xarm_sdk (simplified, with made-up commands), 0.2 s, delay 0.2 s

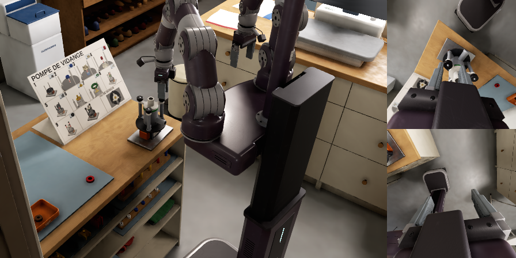R 279 -307 310, 0 0 -100, 0 -100 0, 94. L 434 -18 206, 1 -1 -100, -54 84 -1, 38. Base. Camera -576 998 1159, 50 -61 -62, -74 -67 6
right.set_servo_cartesian([278.6, -307.4, 309.6, -179.9, 0.2, 0.0])
right.set_gripper_position(850)
left.set_servo_cartesian([433.5, -18.2, 205.6, -179.5, 0.2, -147.6])
left.set_gripper_position(347)
base.move(0.0, 0.0, 0.0)

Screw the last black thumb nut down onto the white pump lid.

right.set_servo_cartesian([277.8, -307.0, 310.0, -179.9, 0.0, 0.0])
left.set_servo_cartesian([381.0, 13.0, 265.7, -179.9, 0.1, -147.6])
left.set_gripper_position(848)
